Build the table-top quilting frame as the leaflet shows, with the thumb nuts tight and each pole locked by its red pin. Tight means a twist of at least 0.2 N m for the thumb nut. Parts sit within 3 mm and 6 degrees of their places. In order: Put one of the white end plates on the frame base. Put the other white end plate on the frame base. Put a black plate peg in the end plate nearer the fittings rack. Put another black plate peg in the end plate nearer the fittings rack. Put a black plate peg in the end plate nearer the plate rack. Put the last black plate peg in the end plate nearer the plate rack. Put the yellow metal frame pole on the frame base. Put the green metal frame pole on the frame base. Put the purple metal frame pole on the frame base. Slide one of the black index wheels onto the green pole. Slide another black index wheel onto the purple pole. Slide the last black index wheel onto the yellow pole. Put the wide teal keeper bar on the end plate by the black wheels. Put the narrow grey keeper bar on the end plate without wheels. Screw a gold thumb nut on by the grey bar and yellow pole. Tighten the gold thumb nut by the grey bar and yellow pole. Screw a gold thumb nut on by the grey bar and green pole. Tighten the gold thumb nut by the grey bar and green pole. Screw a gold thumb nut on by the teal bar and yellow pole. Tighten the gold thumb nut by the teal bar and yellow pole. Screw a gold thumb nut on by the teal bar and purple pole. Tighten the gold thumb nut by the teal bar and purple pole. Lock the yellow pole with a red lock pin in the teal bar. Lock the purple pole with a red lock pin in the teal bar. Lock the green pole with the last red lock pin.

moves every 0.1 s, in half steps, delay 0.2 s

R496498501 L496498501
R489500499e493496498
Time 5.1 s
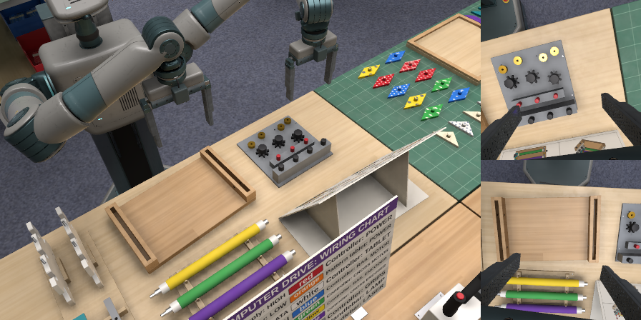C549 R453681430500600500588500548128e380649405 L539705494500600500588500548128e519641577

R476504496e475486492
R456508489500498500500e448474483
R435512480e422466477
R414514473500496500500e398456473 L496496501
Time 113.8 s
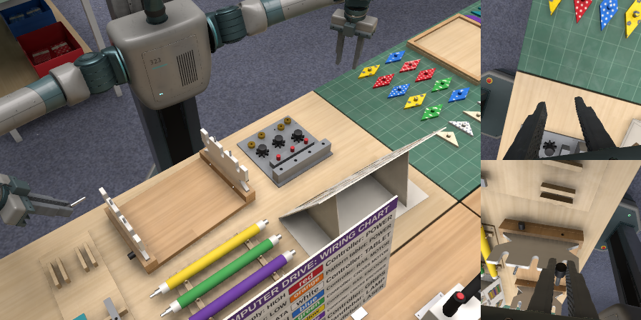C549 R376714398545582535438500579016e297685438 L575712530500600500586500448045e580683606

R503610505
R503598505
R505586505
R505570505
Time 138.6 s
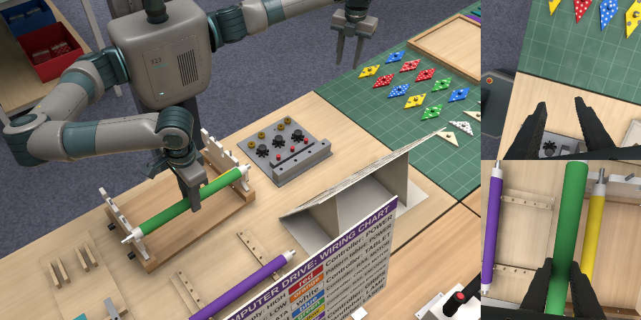C549 R454714401499600498440501580027e372659410 L575712531500600500586500448045e580682606

R435500600502498501500
R433500600
R433500600501498502500
R434500598
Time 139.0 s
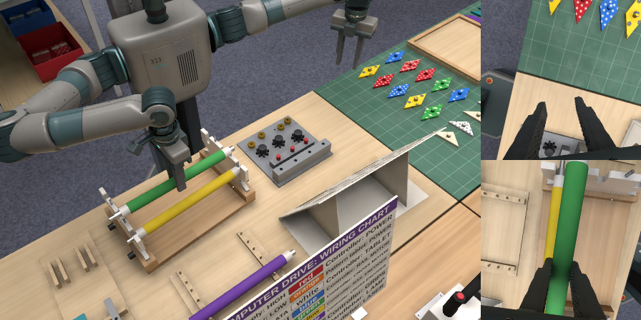C549 R444714417498600497440501580027e362657412 L575712531500600500586500448045e580682606

R435500593501498504500
R443502583
R452506570e474490511
R466510550
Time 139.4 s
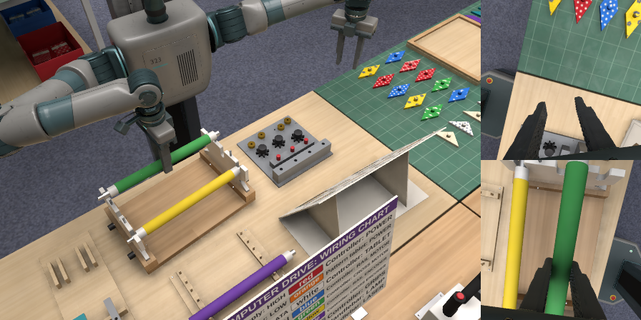C549 R433714433497600497439501579027e354656414 L575712531500600500586500448045e580682606

R474514536
R483520521
R488524511
R491526506
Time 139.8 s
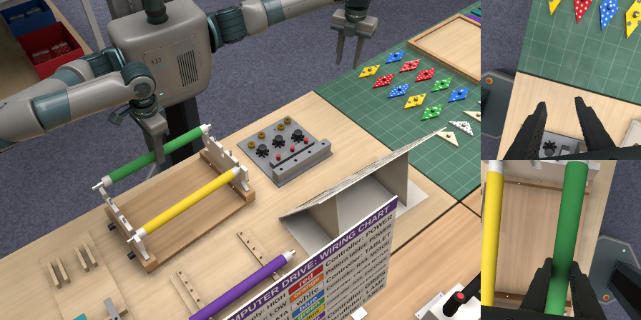C549 R427716441497600497439500579027e350654415 L575712531500600500586500448045e580683606

R493524504
hold
R497506503
hold
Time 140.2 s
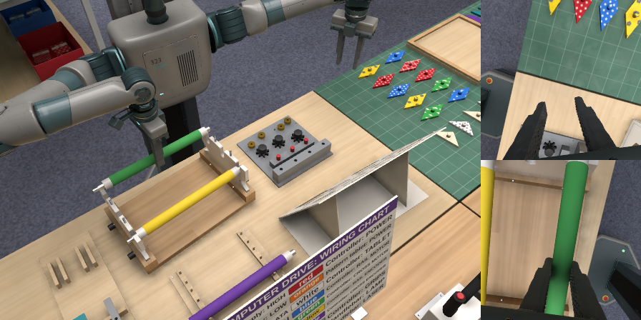C549 R426720442496600498439500579027e349656415 L575712530500600500586500448045e580683606

hold
hold
R498504501
R500510500
R500516500
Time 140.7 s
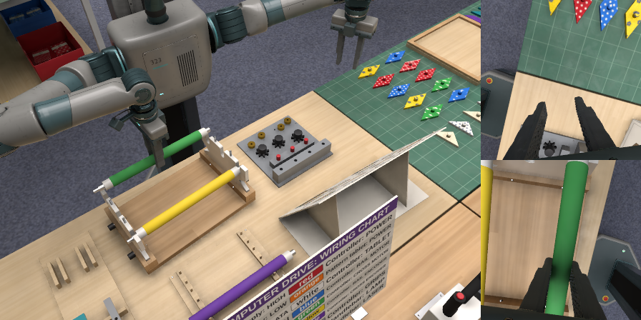C549 R426721442496600498439500579027e349657415 L575712531500600500586500448045e580683606

R500518500
R498514501
R498510501
R499508502499500498500
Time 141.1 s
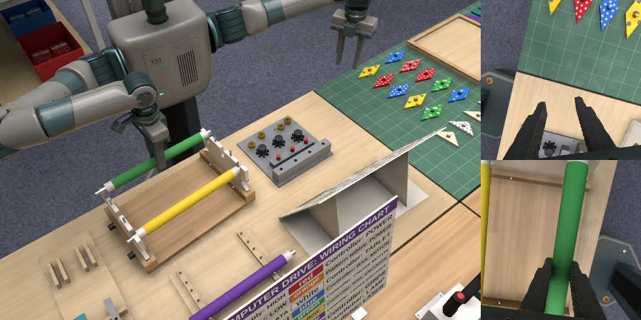C549 R427724442496600498439500579027e350658414 L575712531500600500586500448045e580683606

R499506502501500498500
R499508502503500495500
R498508501
R498508501503500495500
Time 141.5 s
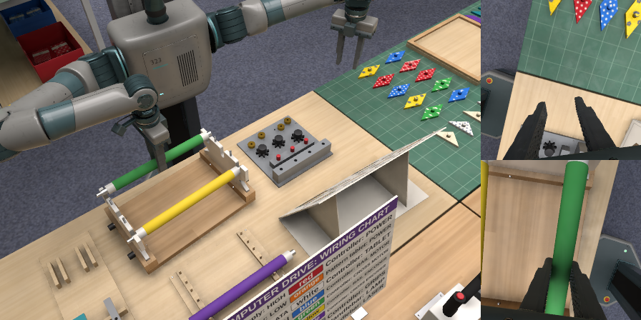C549 R427725442497600498439500579027e350659414 L575712531500600500586500448045e580683606

R498506501503500495500
R498504501
hold
hold
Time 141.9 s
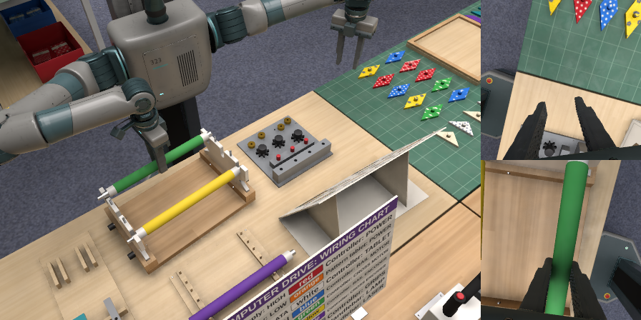C549 R427727442500600500439500579027e348662413 L575712531500600500586500448045e580683606

hold
R498506501
R498516501
R496524501
R496526501
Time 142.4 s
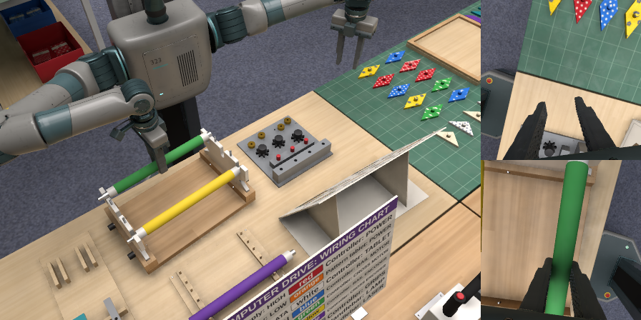C549 R427727442500600500439500579027e347662413 L575712531500600500586500448045e580683606

R496524501
R498518501
R499514502
R497510503
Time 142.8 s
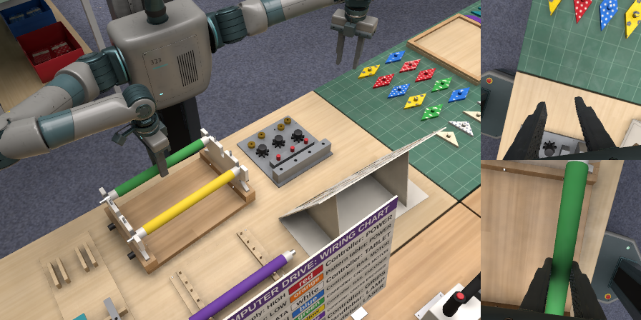C549 R427732442500600500439500579027e347665413 L575712531500600500586500448045e580683606

R497506503
hold
hold
R498500501500500500517
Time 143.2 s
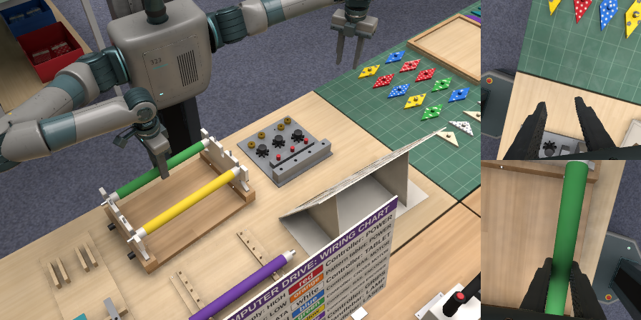C549 R427734442500600500439500579027e347666412 L575712531500600500586500448045e580683606

hold
hold
hold
hold
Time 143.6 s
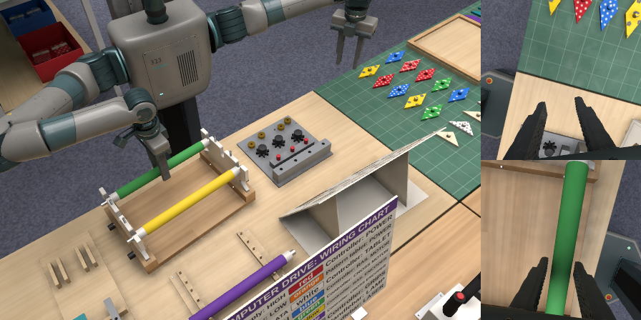C549 R427734442500600500439500579044e347666412 L575712531500600500586500448045e580683606

hold
R498486501
R498468501
R498444501
R498426501e497456513
R502416493
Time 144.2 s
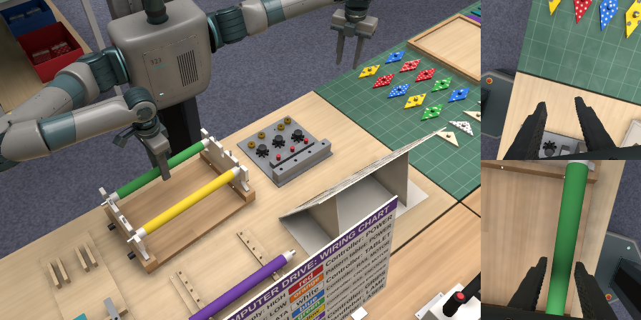C549 R427733442500600500439500579044e347665412 L575712531500600500586500448045e580683606

R510420483
R526444458498502499500
R543470435495502497500
R555490416495502497500
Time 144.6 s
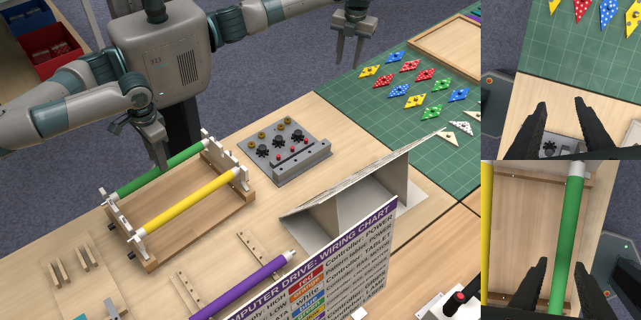C549 R428720441500600500439500579044e347658415 L575712531500600500586500448045e580682606

R559498408495502495500
R560500404493502496500
R562500403493502496500
R566502402493504496500e553506488
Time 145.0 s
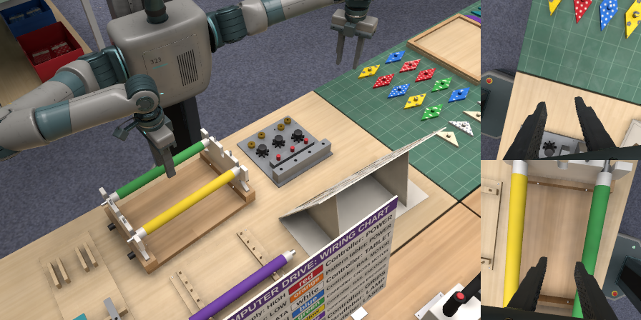C549 R436716429502600498439502580044e352658413 L575712531500600500586500448045e580682606

R567502400493504496500
R567504400492504494500
R567506400492502494500
R566508402492502494500
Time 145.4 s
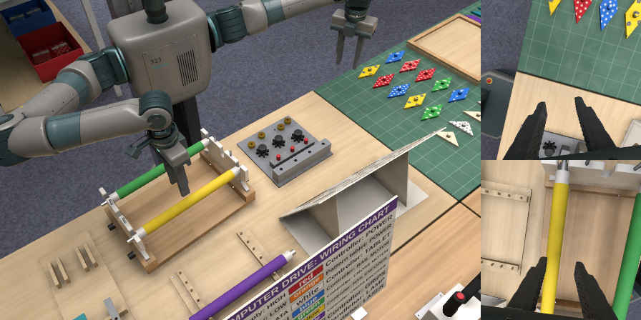C549 R447717413504600496441506580044e360660411 L575712531500600500586500448045e580682606

R566508402493502496500
R566506402491502496500
R566504402490502494500
R562504403
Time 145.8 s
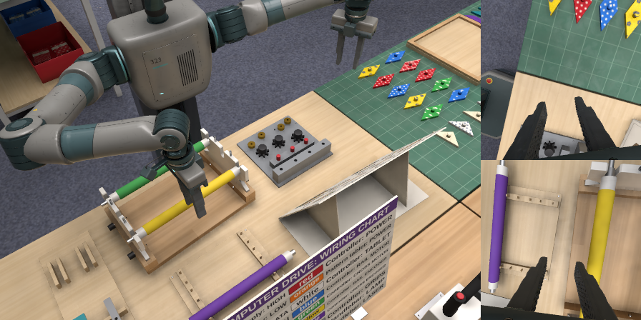C549 R459718396506600493442509581044e371662410 L575712531500600500586500448045e580682606

R558512406492504494500
R550534415
R544558424
R536578431
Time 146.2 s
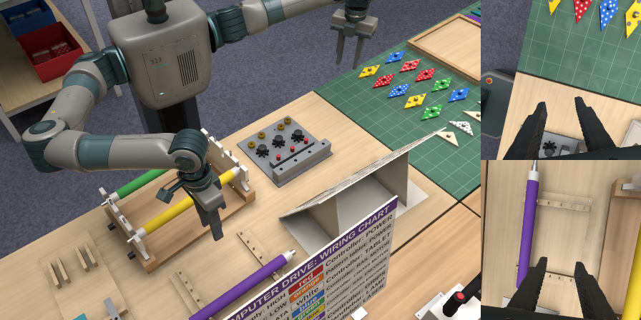C549 R470719380508599489443513581044e382664409 L575712531500600500586500448045e580682606

R533588436
R528588441
R526582448
R520570458
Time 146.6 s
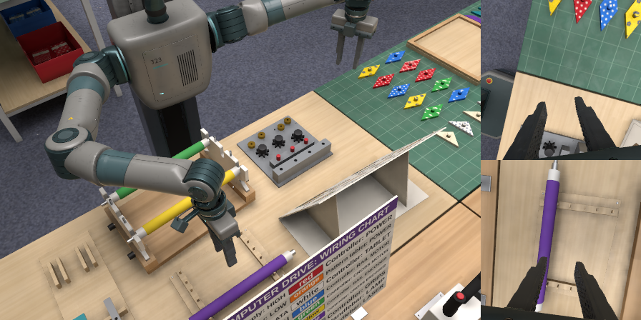C549 R477730368509599488444514582044e392671409 L575712531500600500586500448045e580682606

R515562469498500499503
R509558479
R505556486498500499495
R501554489
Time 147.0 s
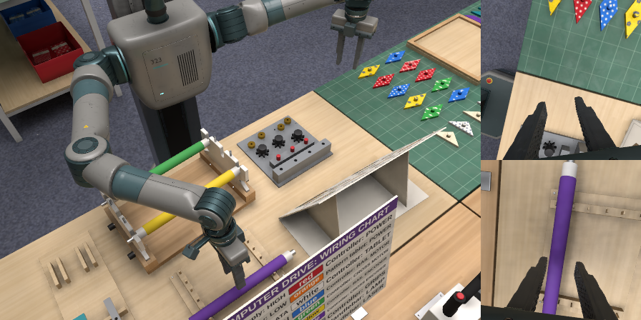C549 R481743361509599488444515582047e399679409 L575712531500600500586500448045e580682606

R500552492
R500544494
R499532496
R499516498
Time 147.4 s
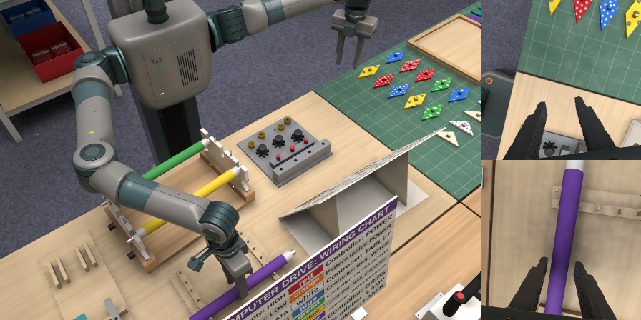C549 R482752358509599487444516582042e401684409 L575712531500600500586500448045e580682606

R498508501
hold
hold
hold
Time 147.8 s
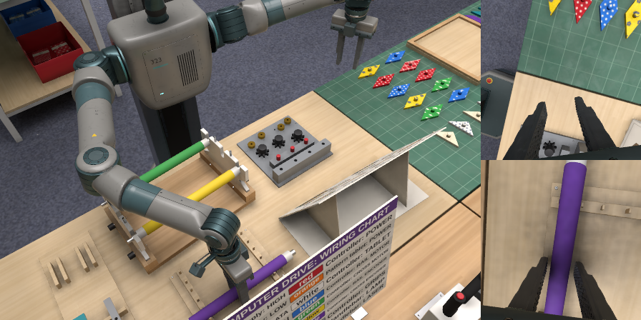C549 R482757358509599487444516582042e402687409 L575712531500600500586500448045e580682606

R496498501500500500460
R496496501500500500460
R497498503500500500472
hold
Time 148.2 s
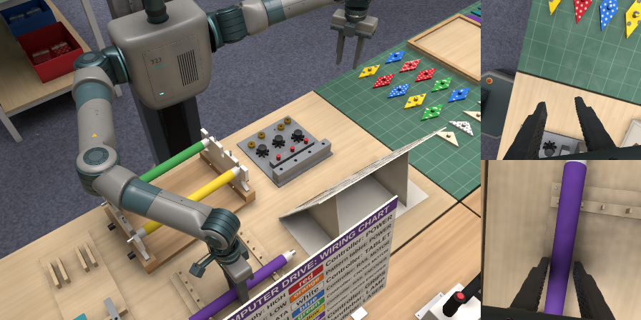C549 R482757358509599487444516582028e402687409 L575712531500600500586500448045e580682606

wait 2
R497482503
R499468504
R497450505
R495442505
R493438504
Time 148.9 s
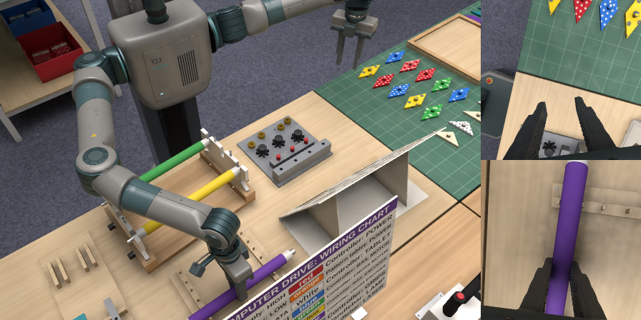C549 R482755358509599487444516582027e402686409 L575712530500600500586500448045e580682606

R491436506502500501500
R484430519e495458505
R476422533503498503500
R466410546503498503500
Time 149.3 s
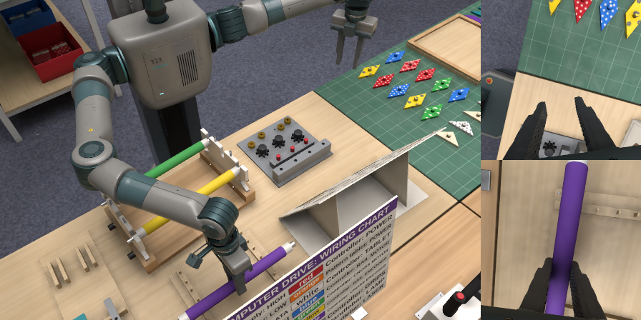C549 R482746358509599487444516582027e401681409 L575712531500600500586500448045e580682606

R462400553505498503500
R461396558505498503500
R461398558505498505500
R458408562505498505500
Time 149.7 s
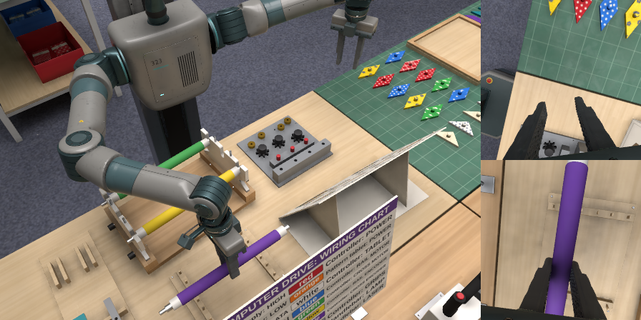C549 R478732364507599489443514581027e396672410 L575712531500600500586500448045e580683606

R451422566505498505500
R444446579505498505500
R437470591505498505500
R433488600505496505500
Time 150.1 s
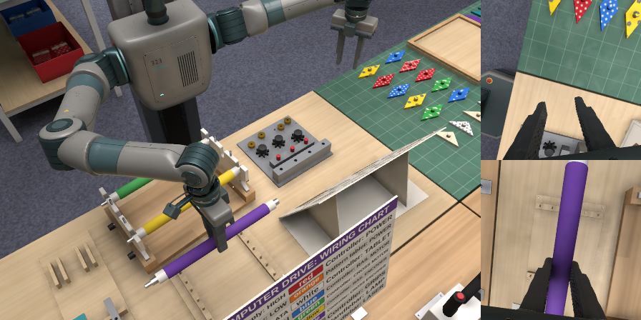C549 R471717374505599491442511581027e388663411 L575712531500600500586500448045e580683606

R432498604505496505500
R433500606505498505500
R433502606506498507500
R433500606e445488504
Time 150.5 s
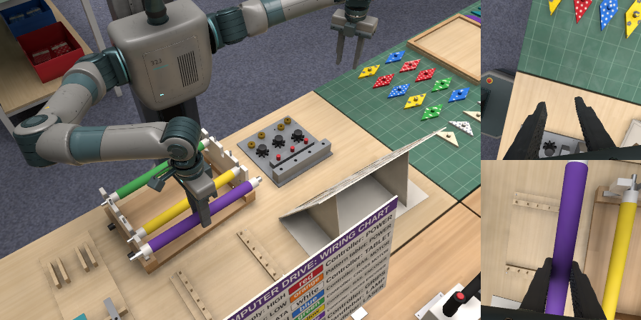C549 R461714389503600492441508580027e376660411 L575712531500600500586500448045e580683606

R434500606505498505500
R436500605505498505500
R440502602505498505500
R445502591505498505500
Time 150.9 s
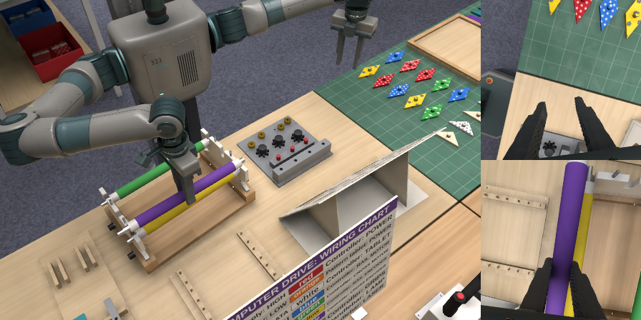C549 R450714407500600494440505580027e366658411 L575712531500600500586500448045e580683606

R454504576505498505500
R465510555
R475514540
R484520525
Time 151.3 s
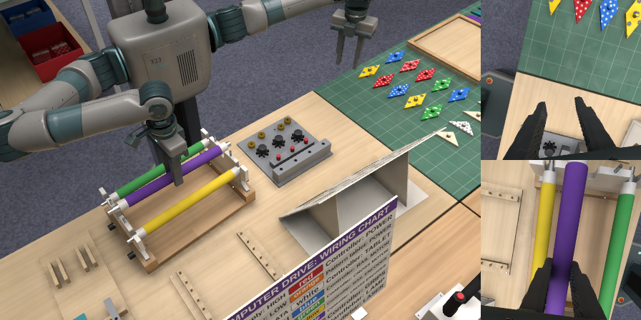C549 R441715422498600496439502579027e359657412 L575712531500600500586500448045e580682606

R489522515
R494524508
R497522503
R496514501
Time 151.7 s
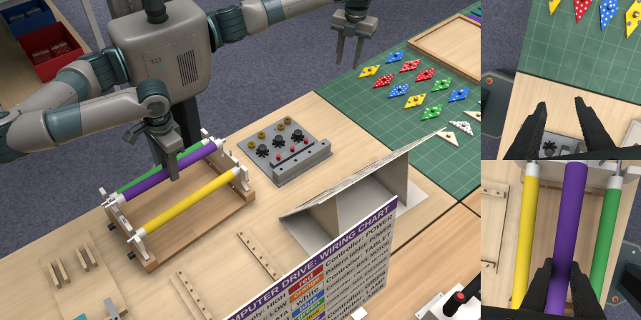C549 R438718427497600497439500579027e357658412 L575712531500600500586500448045e580682606

hold
hold
hold
R498506501
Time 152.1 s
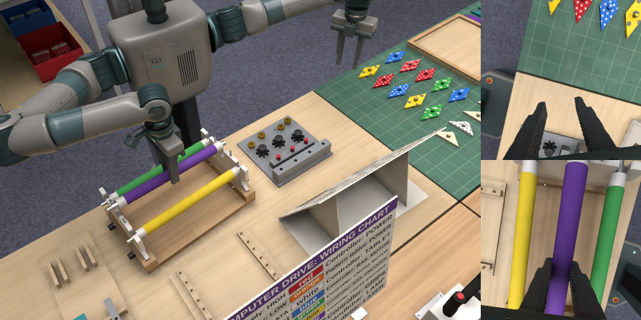C549 R438721427497600497439500579027e357660412 L575712531500600500586500448045e580682606

R498514501
R498518501
R498518501
R498514501
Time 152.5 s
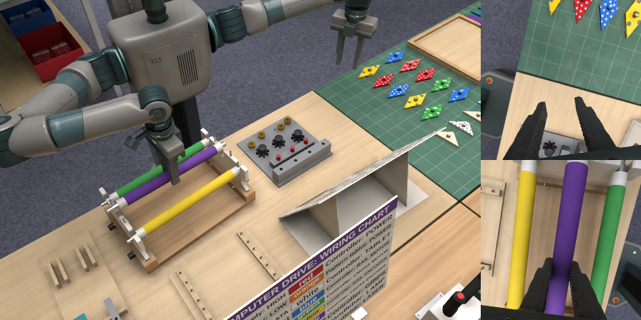C549 R438723427497600497439500579027e357661411 L575712531500600500586500448045e580682606

R499510502
R499508502501500498500
R499508502503500495500
R499510502505500495500
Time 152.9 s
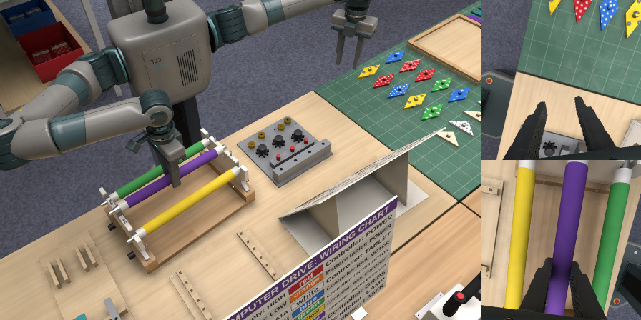C549 R438725427497600497439500579027e357662411 L575712531500600500586500448045e580682606

R498510501505500495500
hold
R498502501
Re499496502
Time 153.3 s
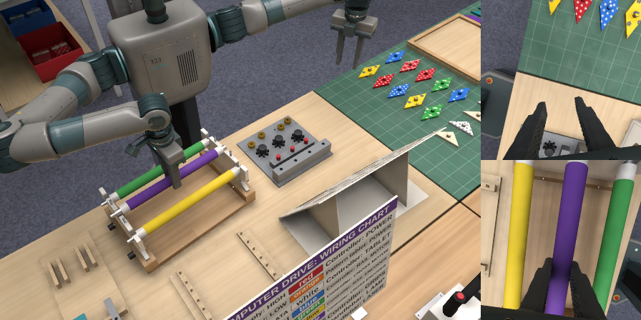C549 R438727427500600500439500579027e356664411 L575712531500600500586500448045e580682606

hold
hold
hold
hold
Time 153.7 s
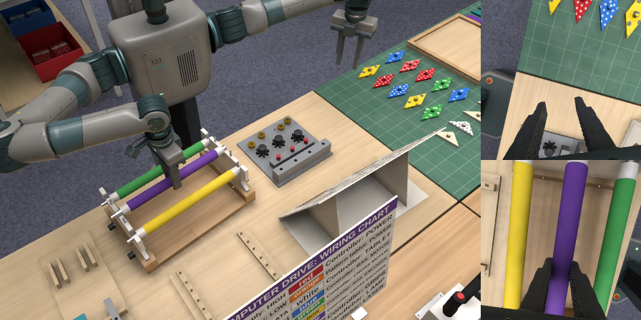C549 R438728427500600500439500579027e355664411 L575712531500600500586500448045e580683606

R496506501
R496514501
R497524503
R497526503
R497524503
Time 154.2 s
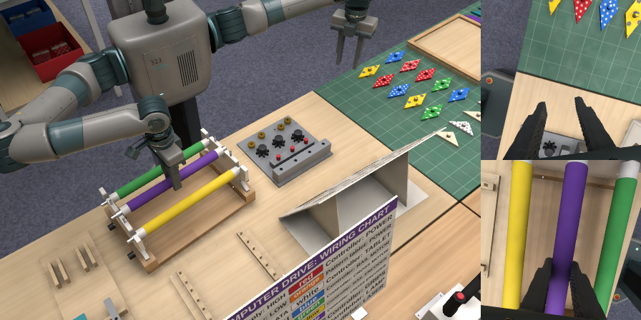C549 R438729427500600500439500579027e355665411 L575712531500600500586500448045e580683606

R496518501
R498514501
R498510501
R498506501
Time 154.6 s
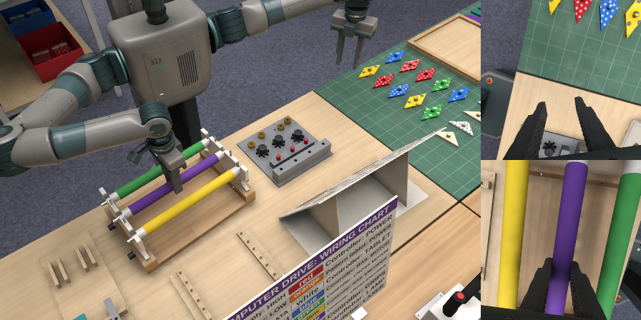C549 R438733427500600500439500579027e355667410 L575712531500600500586500448045e580683606

hold
hold
R498500501500500500517
hold
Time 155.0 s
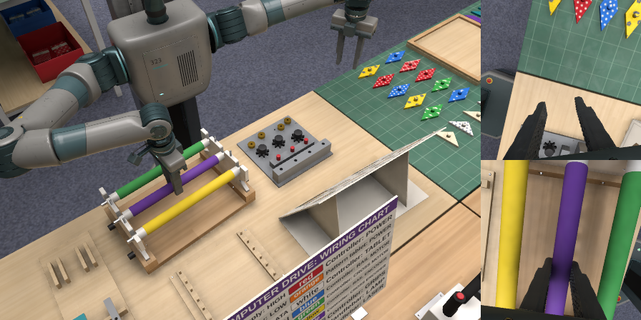C549 R438734427500600500439500579027e355668410 L575712531500600500586500448045e580683606

hold
hold
hold
hold
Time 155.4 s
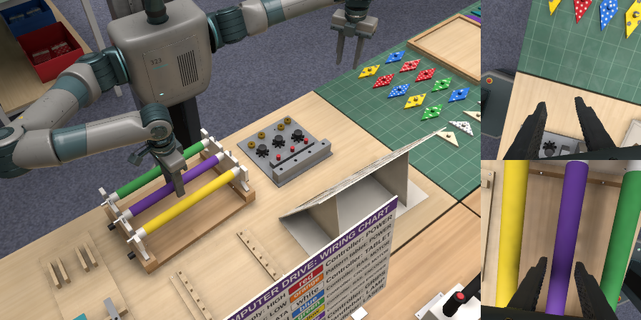C549 R438734427500600500439500579044e355668410 L575712531500600500586500448045e580683606

hold
R498484501
R498468501
R498442501
R496422501
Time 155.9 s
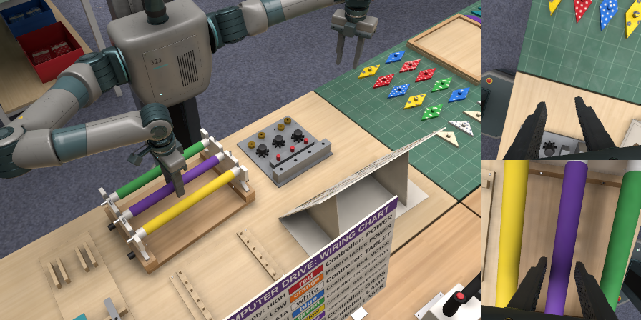C549 R438734427500600500439500579044e355668410 L575712531500600500586500448045e580683606

R496406501
R499400502500496500500
R504416507500488500500
R512438513500478500500e520466507
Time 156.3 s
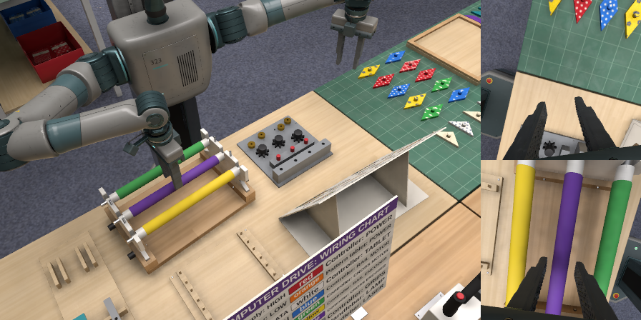C549 R438723427500600500439500579044e355662412 L575712531500600500586500448045e580683606

R519466518500468500500
R526482520500460500500
R528492520500456500500
R530496519500456500500
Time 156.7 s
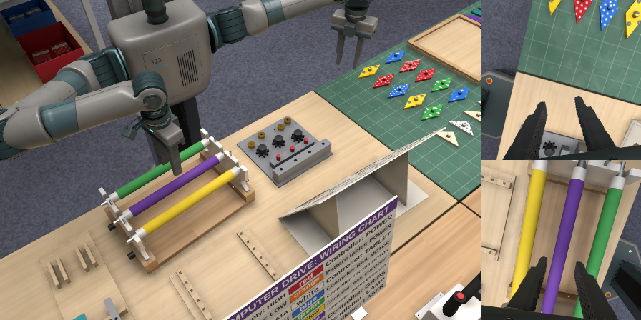C549 R440711429500600500431500572044e358656413 L575712531500600500586500448045e580683606

R528496520500456500500
R528496522500456500500
R529496524499456498500
R529498524499454498500
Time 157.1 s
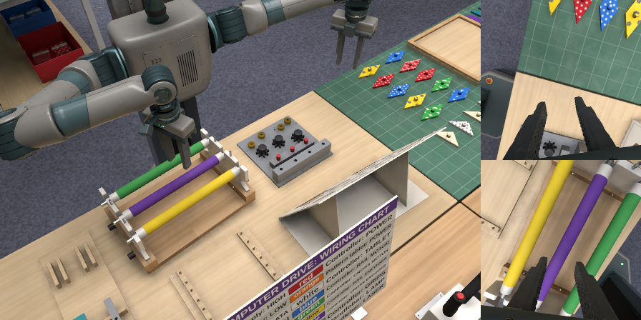C549 R446710432500600500415500553044e364656412 L575712531500600500586500448045e580683606

R529496524499454498500
R528496522500456500500
R528496522500456500500
R528496522500456500500
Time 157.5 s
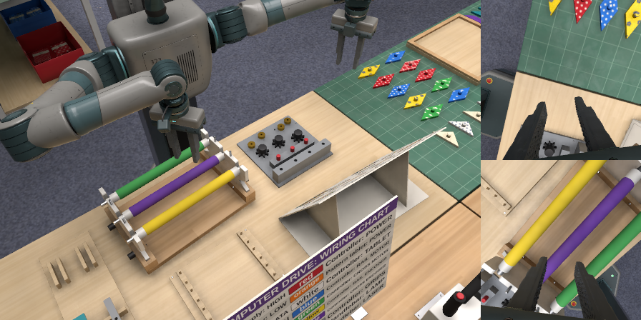C549 R451710436500600500404500529044e370657412 L575712531500600500586500448045e580683606

R528496522500456500500
R526496522500456500500
R526496522500456500500
R528496522499454498500
